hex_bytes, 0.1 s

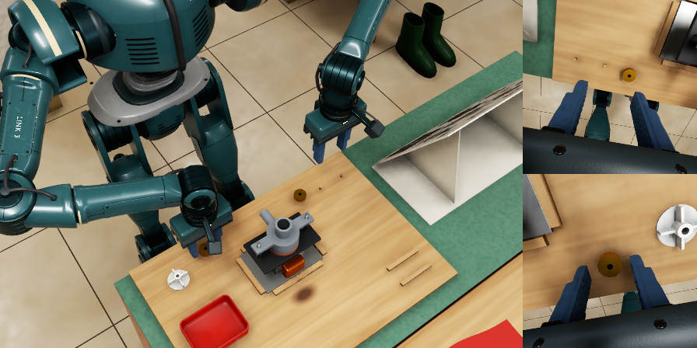R -110 1059 585, 0 100 0, -83 0 -56, 44. L 140 928 727, 0 100 0, -83 0 -56, 48. Base. Camera 1103, 0 81 58, 100 0 0

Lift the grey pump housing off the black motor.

7FF84A6F98008008009A18919107ED800800800909800800800
